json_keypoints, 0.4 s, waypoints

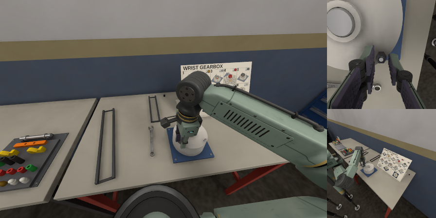R 466 -119 96, 0 0 -100, -100 -1 0, 21. Base. Head -8 42. Camera 239 -12 488, 73 -10 -67, -14 -99 0
{"arm": {"points": [466.0, -119.4, 215.6, 486.7, -118.9, 95.7, 446.2, -119.2, 95.6]}, "base": [0.0, 0.0, 0.000], "head": [-0.140, 0.735]}

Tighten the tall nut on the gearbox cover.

{"arm": {"points": [461.3, -121.3, 215.3, 472.7, -104.4, 95.4, 450.6, -138.3, 95.3]}, "base": [0.0, 0.1, 0.000]}
